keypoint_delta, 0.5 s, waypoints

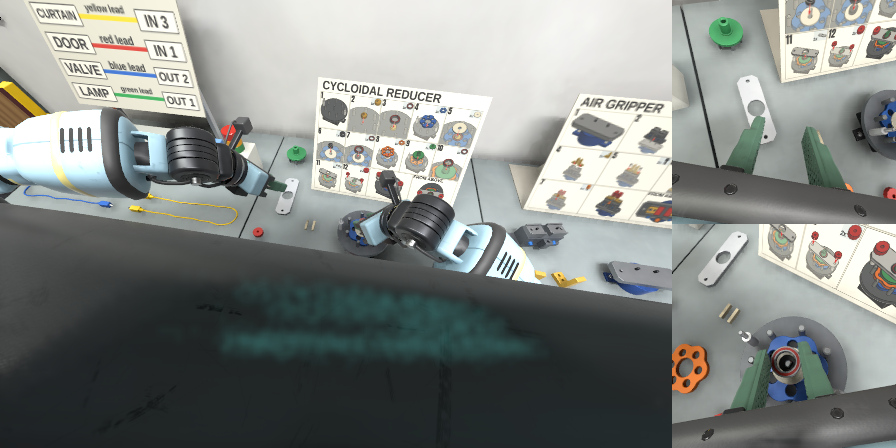R 69 484 317, -34 78 53, 84 0 55, 30. L -148 432 395, 38 80 47, 78 0 -63, 40. Base. Camera 1429, 0 84 54, 100 0 0

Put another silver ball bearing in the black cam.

R498514500524500517474500483 L500500500
